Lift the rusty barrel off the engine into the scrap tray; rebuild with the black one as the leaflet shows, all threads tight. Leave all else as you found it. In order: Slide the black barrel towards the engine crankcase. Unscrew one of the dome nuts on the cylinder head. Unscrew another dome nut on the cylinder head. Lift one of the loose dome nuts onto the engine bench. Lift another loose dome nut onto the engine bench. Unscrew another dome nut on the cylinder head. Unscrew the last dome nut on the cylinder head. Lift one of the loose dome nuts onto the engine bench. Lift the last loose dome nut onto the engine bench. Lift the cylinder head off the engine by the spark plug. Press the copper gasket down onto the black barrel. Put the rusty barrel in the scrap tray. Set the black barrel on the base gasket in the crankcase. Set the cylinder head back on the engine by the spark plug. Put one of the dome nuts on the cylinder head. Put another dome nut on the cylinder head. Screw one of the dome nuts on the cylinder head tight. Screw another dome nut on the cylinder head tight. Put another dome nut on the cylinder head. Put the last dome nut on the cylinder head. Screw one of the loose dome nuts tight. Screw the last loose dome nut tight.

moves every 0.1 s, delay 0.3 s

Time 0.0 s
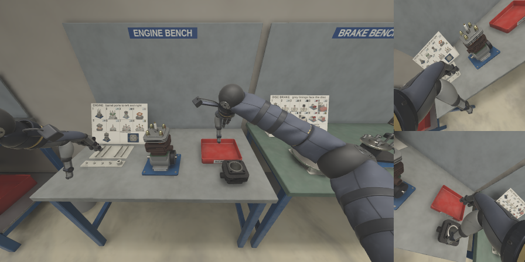C533 R529581370500600500509500600096t515488623i521606624m504606625r487607622l472604602e592559304 L414580326500600500491500400096t515512623i521394624m504394625r487393622l472396602e371577251 E505533

hold
R500490500
R500475500
R500463500
R500457499
R500459499
R500467500
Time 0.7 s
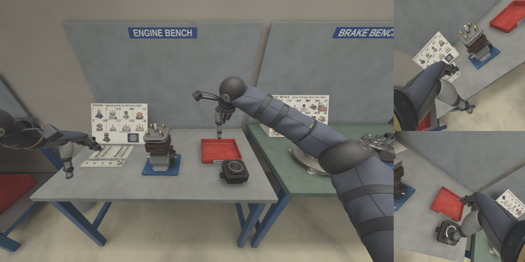C533 R529574370500600500509500600096t515488623i521606624m504606625r487607622l472604602e591556304 L414580326500600500491500400096t515512623i521394624m504394625r487393622l472396602e370577251 E505533

R500480500
hold
R501499500
hold
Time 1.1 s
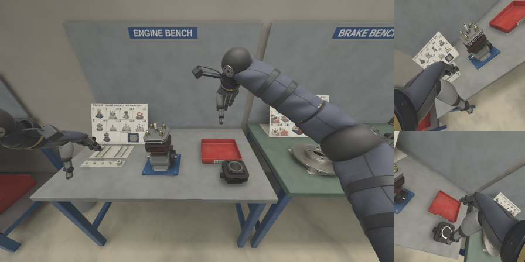C533 R529558370500600500509500600096t515488623i521606624m504606625r487607622l472604602e587546304 L414580326500600500491500400096t515512623i521394624m504394625r487393622l472396602e371577251 E505533

hold
hold
hold
R499500500500500501500
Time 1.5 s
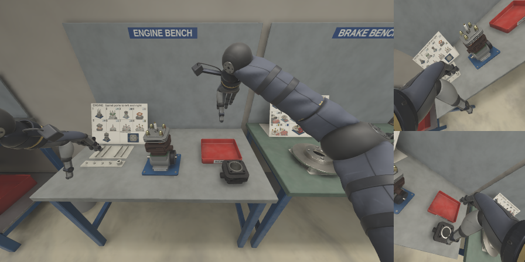C533 R529557370500600500509500600096t515488623i521606624m504606625r487607622l472604602e587544304 L414580326500600500491500400096t515512623i521394624m504394625r487393622l472396602e371577251 E505533

R497500500500500503500
R494501499500500505500
R490501498500500507500e503500499
R487501498500500510500e505498498
R485500497499500513500e507498497
R482500495498500516500e508499497
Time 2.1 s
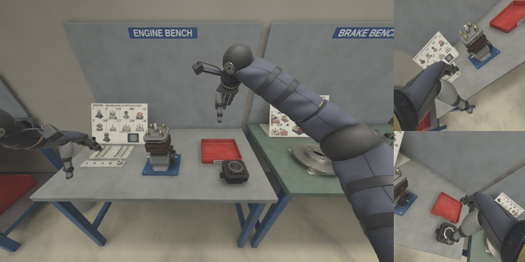C533 R527557370494600500509501600096t515488623i521606624m504606625r487607622l472604602e587545304 L414580326500600500491500400096t515512623i521394624m504394625r487393622l472396602e370577251 E505533

R479498494497501519500e508499497
R477497491496501521500e510499496
R476495489494502524500e513498494
R475492487491503527500e513498494
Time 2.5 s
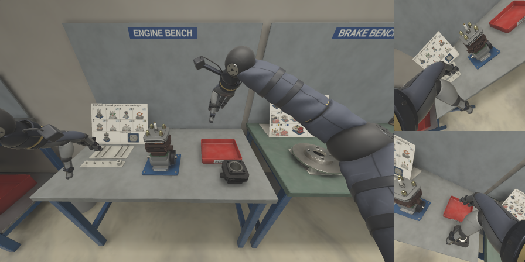C533 R518557368473596498509504600096t515488623i521606624m504606625r487607622l472604602e590544303 L414580326500600500491500400096t515512623i521394624m504394625r487393622l472396602e371577251 E505533

R474489485488504529500e514499493
R475485484486506532500e514499493
R478481484482507534500e514499493
R481476484478508535500e516498491
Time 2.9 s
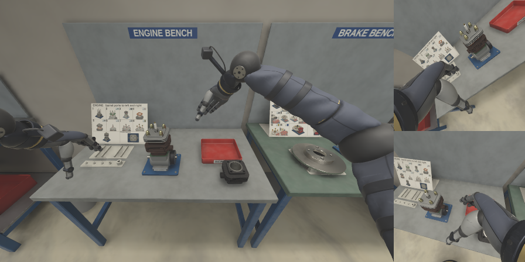C533 R506554362439579490508519598096t515488623i521606624m504606625r487607622l472604602e595544301 L414580326500600500491500400096t515512623i521394624m504394625r487393622l472396602e371577251 E505533

R486472485475509537500e516498491
R492469489472510539500e517499490
R499467494468512540500e517499489
R507466500464513540500e517501489
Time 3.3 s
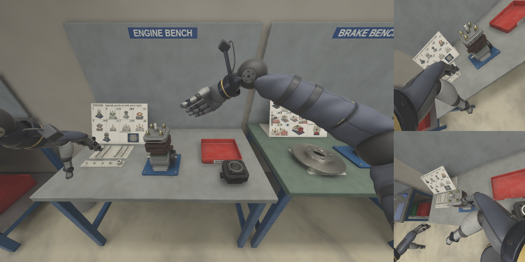C533 R495543355407533482501550587096t515488623i521606624m504606625r487607622l472604602e601543298 L414580326500600500491500400096t515512623i521394624m504394625r487393622l472396602e371577251 E505533

R516468507461513542500e517500488
R525473515458514543500e518498486
R534479521456515543500e518501486
R542488526455516544500e517502486
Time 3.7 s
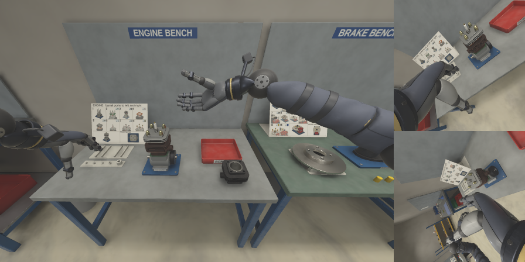C533 R495526354405468501474580554096t515488623i521606624m504606625r487607622l472604602e608542293 L414580326500600500491500400096t515512623i521394624m504394625r487393622l472396602e371577251 E505533

R549501529455517545500e517501485
R555512528456518545500e517500484
R558523525457519543500
R559530520459520542500
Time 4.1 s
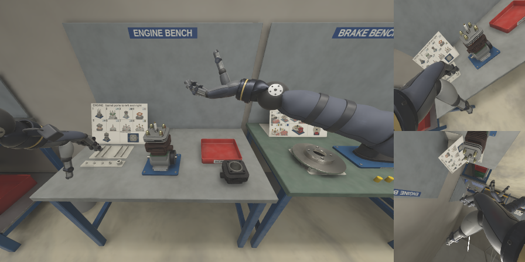C533 R513517366448435556428568512096t515488623i521606624m504606625r487607622l472604602e616541287 L414579326500600500491500400096t515512623i521394624m504394625r487393622l472396602e370577251 E505533

R558534513462521540500e513495483
R556535505465521537500e513492481
R554531498469522534500e512492481
R552526492472522532500e512492480
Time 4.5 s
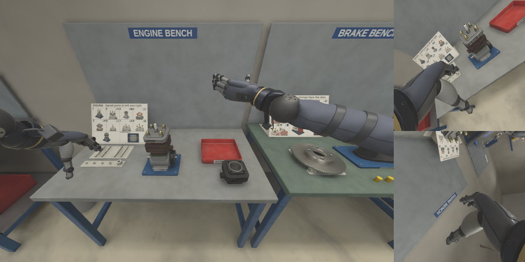C533 R541530378506472596402515511096t515488623i521606624m504606625r487607622l472604602e623542280 L414580326500600500491500400096t515512623i521394624m504394625r487393622l472396602e370577251 E505533

R548521487474521532500e511491479
R544516483477520531500e511493478
R539511479479519530500e511496478
R534507477481518529500e510495478
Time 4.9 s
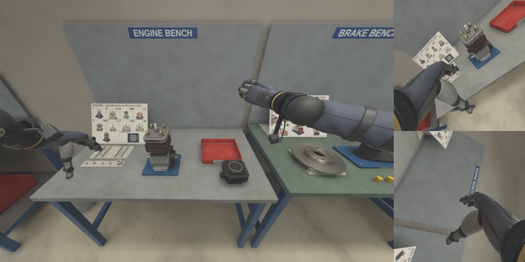C533 R566545376537529588413477544096t515488623i521606624m504606625r487607622l472604602e629539271 L414580326500600500491500400096t515512623i521394624m504394625r487393622l472396602e371577251 E505533

R529505475482518528500e509496479
R525503473483517528500e509499479
R519501471484515527500e508500480
R514500471485513525500e507500481
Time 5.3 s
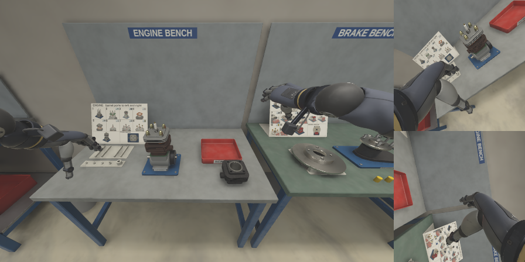C533 R583551366535571561446462575096t515488623i521606624m504606625r487607622l472604602e634536261 L414580326500600500491500400096t515512623i521394624m504394625r487393622l472396602e370577251 E505533

R509500472486511524500e506501482
R506499472487510522500e506503483
R503498473487509520500e505503485
R501497475488507519500e504502487
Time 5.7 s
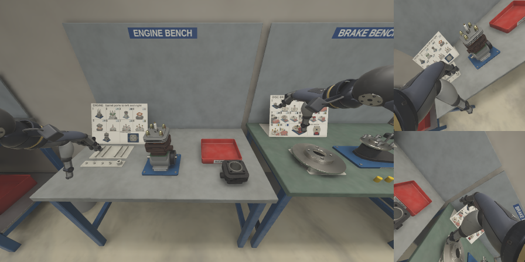C533 R590553352512592536479467592096t515488623i521606624m504606625r487607622l472604602e637537252 L414580326500600500491500400096t515512623i521394624m504394625r487393622l472396602e370577251 E505533

R499497477489506517500e504503488
R498496478490505515500e503503489
R498496481492503513500e503504490
R498496484493503511500e502503493
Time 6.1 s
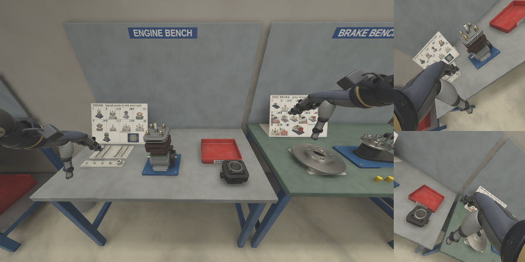C533 R590552340486597518499481598096t515488623i521606624m504606625r487607622l472604602e640538245 L414580326500600500491500400096t515512623i521394624m504394625r487393622l472396602e371577251 E505533

R498496486493502509500e502502494
R498497488495501507500
R498497491496501506500
R499498495
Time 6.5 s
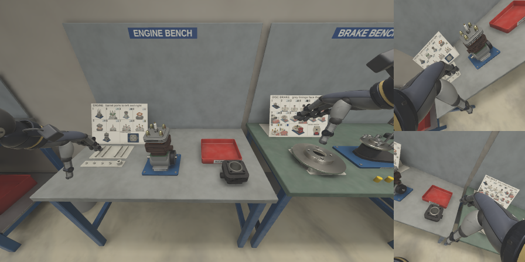C533 R588551331468595508507494600096t515488623i521606624m504606625r487607622l472604602e641540241 L414580326500600500491500400096t515512623i521394624m504394625r487393622l472396602e370577251 E505533

R500499498499500501500
hold
hold
R493512509502490498500
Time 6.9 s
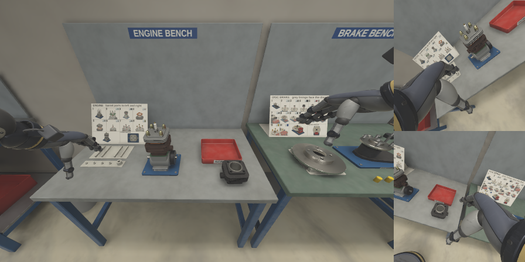C533 R587550328462592504509500600096t515488623i521606624m504606625r487607622l472604602e642541239 L414580326500600500491500400096t515512623i521394624m504394625r487393622l472396602e371577251 E505533

R486524519504480496500
R481532526505474495500
R478537529506470495500
R477538529506468494500e490498533 L500500500
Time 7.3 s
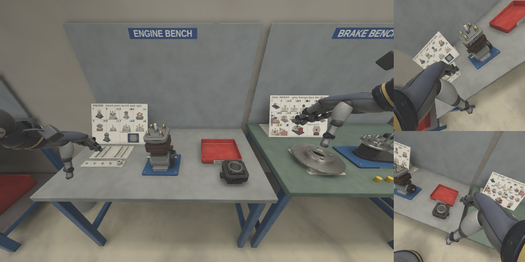C533 R585553330463593501498498600096t515488623i521606624m504606625r487607622l472604602e641541241 L414580326500600500491500400096t515512623i521394624m504394625r487393622l472396602e371577251 E505533

R477538529506468494500
R477538529507468494500
R477539529507468494500
R478538529506468494500
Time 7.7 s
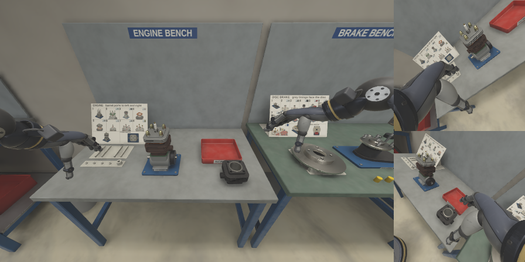C533 R576569342473596494453493588096t515488623i521606624m504606625r487607622l472604602e638540253 L414580326500600500491500400096t515512623i521394624m504394625r487393622l472396602e370577251 E505533

R478538528506468494500e470513546
R477538528507468494500
R477537527507468494500
R480536524507468494500
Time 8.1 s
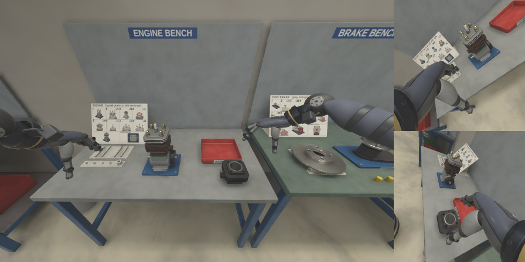C533 R567586355485599492416492554096t515488623i521606624m504606625r487607622l472604602e629545273 L414580326500600500491500400096t515512623i521394624m504394625r487393622l472396602e370577251 E505533

R484536520507470494500
R488541514504482496500e467519523
R492545509e480518513
R497539505
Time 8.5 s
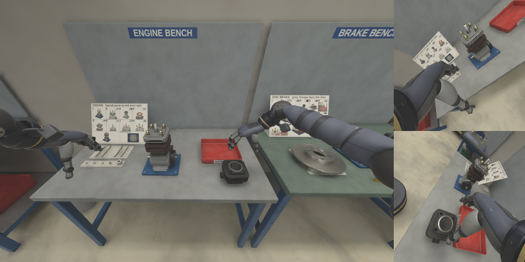C533 R558603366497600498400497508096t515488623i521606624m504606625r487607622l472604602e611553293 L414579326500600500491500400096t515512623i521394624m504394625r487393622l472396602e371577251 E505533

R500529502501500500500
R501515500
R500505499
hold
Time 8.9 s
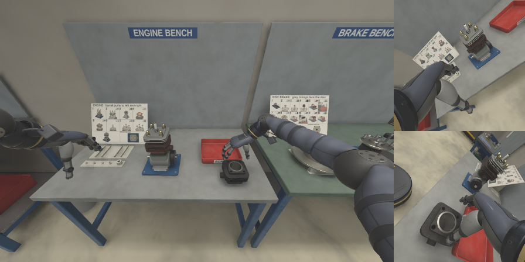C533 R555620370499600499400499497096t515488623i521606624m504606625r487607622l472604602e600561300 L414580326500600500491500400096t515512623i521394624m504394625r487393622l472396602e370577251 E505533

hold
R501510500
R500521500
R500522500
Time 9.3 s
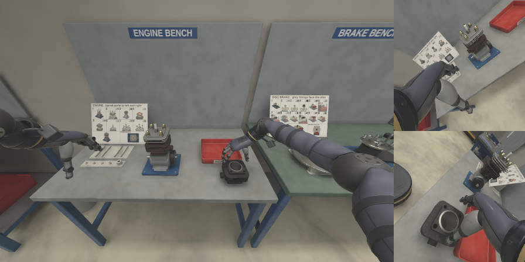C533 R555623370499600500400499497096t515488623i521606624m504606625r487607622l472604602e600564300 L414579326500600500491500400096t515512623i521394624m504394625r487393622l472396602e371577251 E505533

R500516501
R500514500
R500512500
R500507500
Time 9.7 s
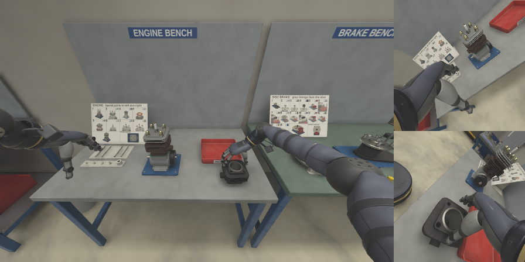C533 R555631370499600500400499497096t515488623i521606624m504606625r487607622l472604602e599568300 L414579326500600500491500400096t515512623i521394624m504394625r487393622l472396602e370577251 E505533

R500502500
hold
hold
Rt500504501i500496501m500496500r500496500l500497502
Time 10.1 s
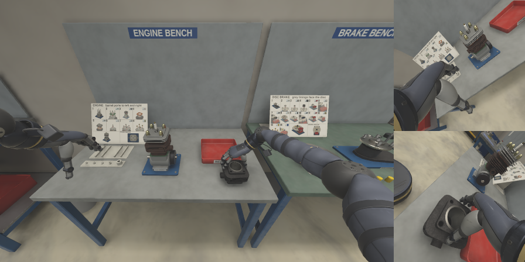C533 R555635370499600500400499497096t515488623i521606624m504606625r487607622l472604602e598571301 L414579326500600500491500400096t515512623i521394624m504394625r487393622l472396602e370577251 E505533

Rt500512501i500488501m500488500r500488500l500491505
Rt500511501i500487501m500488500r500488500
Rt500501501i500489500m500488500r500488500l501491504
Rt500511503i500500501m500496501r500498500l501499501
Rt501529503i500492502m500493501
Rt502547500i499484502m500488501
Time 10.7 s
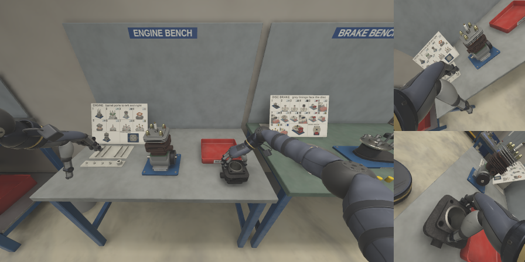C533 R555635370499600500400499497091t515493623i521596625m504602625r488596622l472597606e598571301 L414579326500600500491500400096t515512623i521394624m504394625r487393622l472396602e370577251 E505533

Rt502548498i499479501m500484500
Rt502544497i499479500m500480499
Rm500479499r500499500
hold
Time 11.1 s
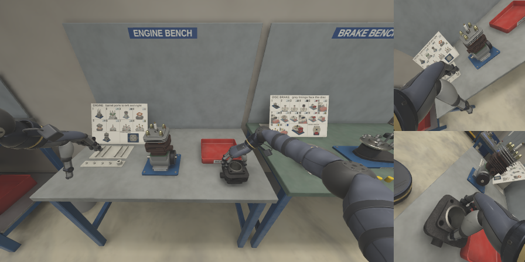C533 R556635370499600500400499497087t515497625i521593627m504604626r487594622l473594607e598570301 L414579326500600500491500400096t515512623i521394624m504394625r487393622l472396602e370577251 E505533

Ri500477500m501494500r500491501
hold
hold
R495501499
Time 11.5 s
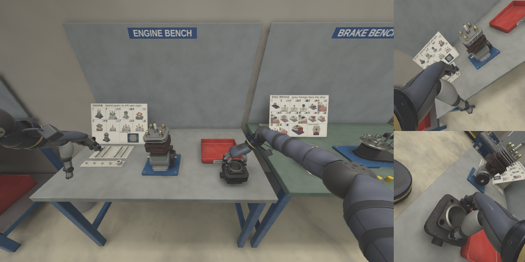C533 R556635370499600500400499497080t515498625i521593626m504594625r487594622l473594607e598570301 L414579326500600500491500400096t515512623i521394624m504394625r487393622l472396602e370577251 E505533

R489501498500502500500
R481501496500504500500
R468501494500506499500t503544497i499479500m500495501r500495500e502493500
R457501492499507499500i499481500r500497500e498492502
R449502490499508500500t503548497i499484500m500496500r500502499e496494502
R445502489500509500500r500504499 L496501500
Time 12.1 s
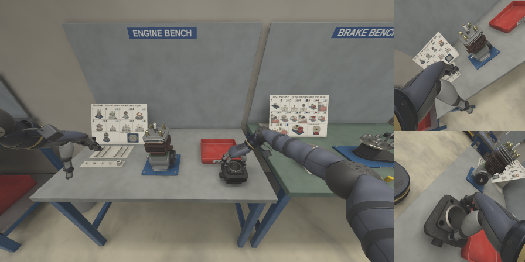C533 R553635370499600500400499501081t514496625i521591627m504593625r487592622l473594607e599570300 L414579326499600500491500400096t515512623i521394624m504394625r487393622l472396602e370577251 E505533

R446501488500509500500
R448501488499509500500
R449501489499509500500r500498501e483490509
R450501488500509499500e480484510 L498501501
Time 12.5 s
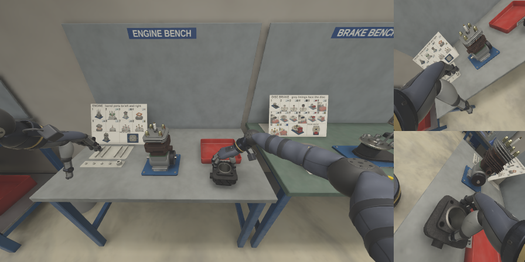C533 R538635367499600501401499514081t512495624i520590627m504591625r487593622l473594607e599567300 L414579326499600500491500400096t515512623i521394624m504394625r487393622l472396602e370578251 E505533

R450501488500509499500r500496500e476484511
R449501488499509500500r500495500e472484510
R448501488499509500500r500497500e467482511
R449501488500509500500t506547497r500502500
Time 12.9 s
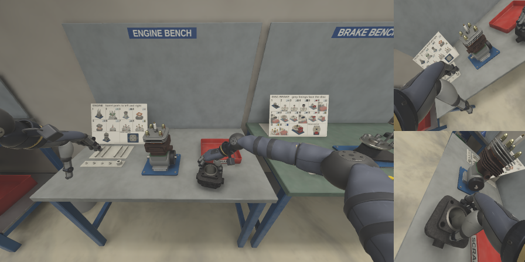C533 R520635363500600501404499529080t510496624i520591627m504592625r487594622l473594607e594562303 L414579326499600500491500400096t515512623i521394624m504394625r487393622l472396602e370577251 E505533

R452501488500508500500e466487508
R458500490499507499500r501498500e469493506
R467500492499505499500r501495500e476497504
R479500495499503499500e485499502
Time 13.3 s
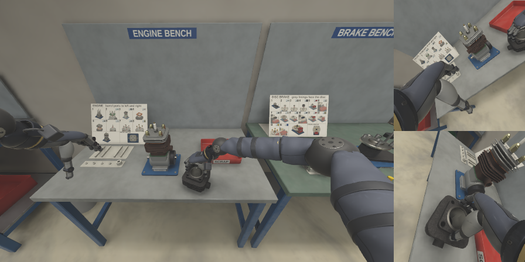C533 R501635359499600501410499543080t511497624i519592626m504593625r487593622l473594607e582555307 L414579326499600500491500400096t515512623i521394624m504394625r487393622l472396602e370577251 E505533

R490500496t504542497i500478501m500491500r500493501e492500501
R495500497500500500500r500495501e496501501
Re497501501 L500500500
R496500498 L499500499
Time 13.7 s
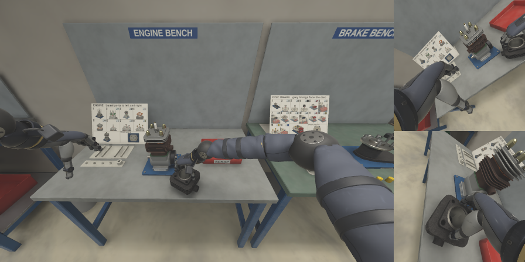C533 R490635357500600500413499550080t512499625i520594626m504595625r488595621l473594607e574553309 L414580326500600500491500400096t515512623i521394624m504394625r487393622l472396602e371577251 E505533

R496500498499500500500t502532499i501484501m500494500r500496500
Rt501511501i500495501m500498500r500499500l500501500
Rt500499500i500501500m500501500r500501500
R497499498t500498500i500502500m500502500r500502500l500502499
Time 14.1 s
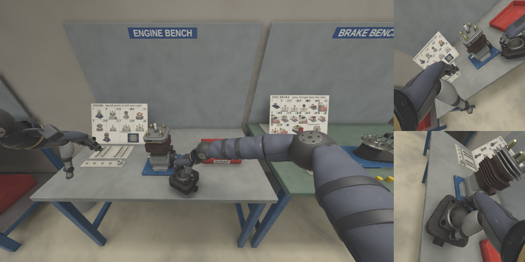C533 R489635356499600501414499550080t512499625i519594626m504595625r487595622l473594607e573553309 L414580326500600500491500400096t515512623i521394624m504394625r487393622l472396602e370577251 E505533

R497499498t501498500i500503500m500504500r500504500l500503499
Rt501498500i500504500m500505500r500505500l500504498
R500498500t503494499i501507499m500510500r500508500l499508496 L500500500
R500487500t504493498i501506498m500508500r500508500
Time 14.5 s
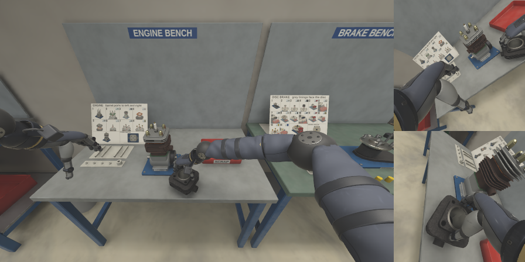C533 R489635356499600500414499551085t511496624i519596626m504596625r487596622l473595607e573554309 L414580326500600500491500400096t515512623i521394624m504394625r487393622l472396602e370577251 E505533

R500473500t503495499m500505500
R500462500i501504499e504478497
R501456500
R501454499
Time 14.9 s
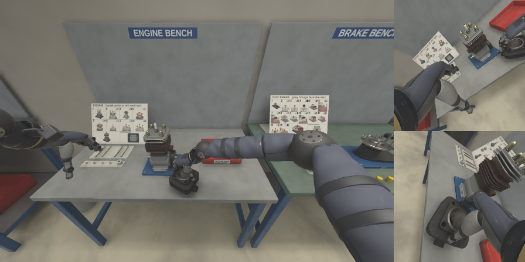C533 R488632356499600500414499550096t513490623i520602626m504605625r487604622l472602603e573552308 L414580326500600500491500400096t515512623i521394624m504394625r487393622l472396602e371577251 E505533

R501455499
R500459500e502480495
R500466500e500484496
R500481500e501491497
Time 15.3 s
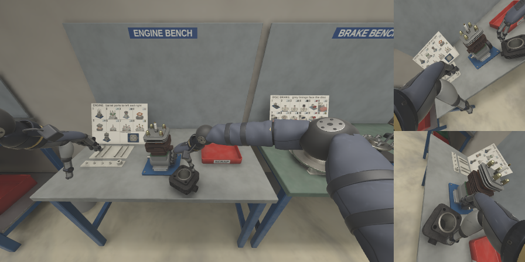C533 R488614356499600500414499550096t515487623i521604625m504606625r487607622l472604602e576543307 L414580326500600500491500400096t515512623i521394624m504394625r487393622l472396602e371577251 E505533

hold
R500500501
hold
R500499500
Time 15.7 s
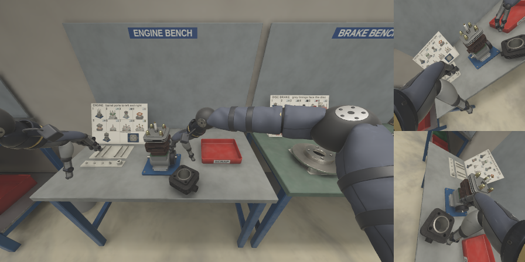C533 R489599356499600500414499550096t515488623i521605625m504606625r487607622l472604602e578536305 L414579326500600500491500400096t515512623i521394624m504394625r487393622l472396602e371577251 E505533

R500495499e500496500 L500496500e500495500
R500489499e500489500 L500488500e500488500
R500482500e500482500 L500481500e500481500
R501476500e500478500 L501476499e499476500
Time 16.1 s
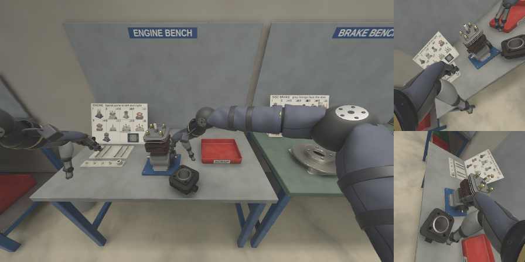C533 R488599356499600500414500550096t515488623i521605625m504606625r487607622l472604602e577536305 L414580326500600500491500400096t515512623i521394624m504394625r487393622l472396602e371577251 E505533

R500475499e500478500 L501475499e499474500
R500477500e500479500 L500477500e499477500
R500479500e500480500 L500479500e500479500
R500480500e500480500 L500479500e500480500
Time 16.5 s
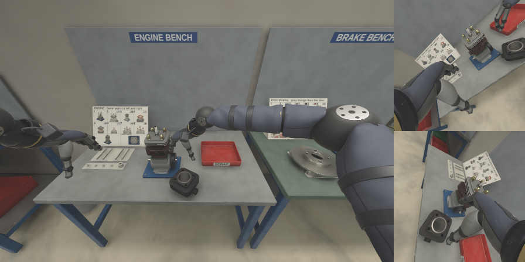C533 R488598356499600500414499550096t515488623i521605625m504606625r487607622l472604602e577535305 L414579326500600500491500400096t515512623i521394624m504394625r487393622l472396602e370576251 E505533

R500480500e500479500 L500479500e500480500
R501480500e500479500 L500480500e500480500
R501482500e500481500 L500483500e501483500
R500489500e500485501 L500489500e502490500
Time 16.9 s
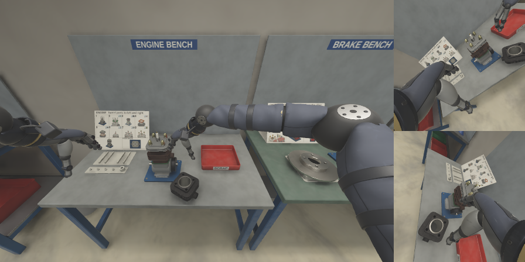C533 R488598356499600500414499550096t515488623i521605625m504606625r487607622l472604602e577535304 L414578326500600500491500400096t515512623i521394624m504394625r487393622l472396602e370575251 E505533

hold
hold
R500500500
hold
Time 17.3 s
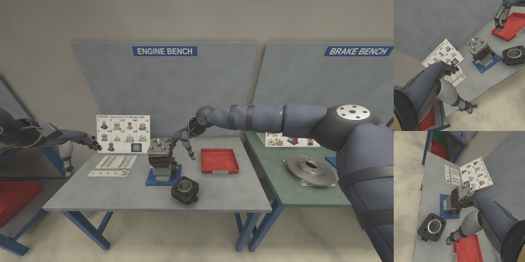C533 R489599356499600500414499550096t515488623i521605625m504606625r487607622l472604602e577536305 L414579326500600500491500400096t515512623i521394624m504394625r487393622l472396602e370577251 E505533

hold
B500500502
B500500509
B500500520
